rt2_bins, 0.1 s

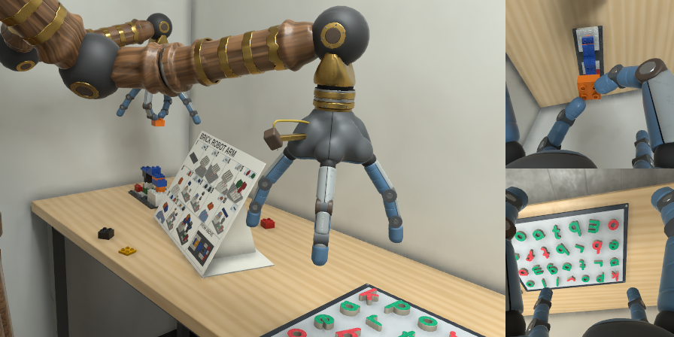R 630 26 269, 0 0 -100, 0 100 0, 195, tips 0 -110 179, 109 0 179, 0 109 179, -109 0 179. L 78 790 280, 0 -1 -100, -10 -100 1, 25, tips 0 22 163, 133 0 168, 0 -23 163, -133 0 167. Base. Camera 635 -711 540, -16 96 -25, 98 17 5

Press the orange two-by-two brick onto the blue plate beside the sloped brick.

0 128 128 128 128 128 128 0 128 128 128 128 128 128 128 128 128 128 128 128 128 129 110 128 128 128 242 128 128 128 128 128 128 128 128 128 128 128 128 128 128 128
